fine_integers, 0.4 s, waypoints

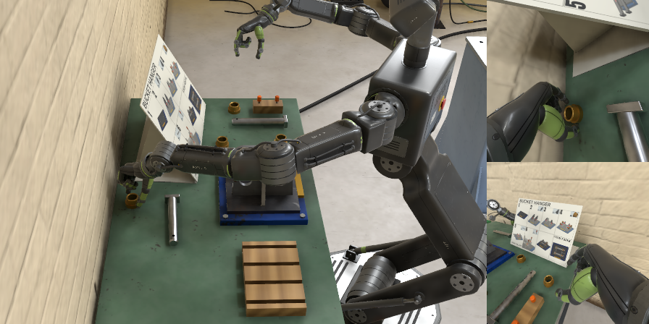R 596 -117 1019, -25 55 -80, 79 59 17, 36, tips 15 11 124, 15 82 125, 7 44 75, -10 40 66, -21 39 60. L 594 544 879, 16 29 -94, -88 48 0, 32, tips 15 -15 124, 15 -79 125, 6 -44 75, -10 -40 66, -21 -39 60. Base. Camera -293 1626 2072, 36 -70 -61, -88 -48 3
59591,-11739,101874,-10941,-23490,-5736,3638,1492,1131,12424,1509,8171,12513,658,4368,7466,-979,4050,6607,-2119,3940,6001,59401,54443,87855,-14502,24389,2437,3205,1497,-1454,12441,1483,-7939,12533,649,-4379,7454,-979,-4007,6624,-2147,-3870,5983,0,0,0

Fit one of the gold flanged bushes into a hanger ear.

59582,-11721,101879,-10937,-23481,-5756,3642,1499,1134,12425,1511,8192,12514,656,4370,7477,-982,4071,6584,-2098,3942,6005,59416,54461,87888,-14496,24382,2431,2286,1497,-2054,12441,1484,-7253,12537,646,-4341,7425,-984,-4007,6595,-2127,-3865,5986,-6,-16,5
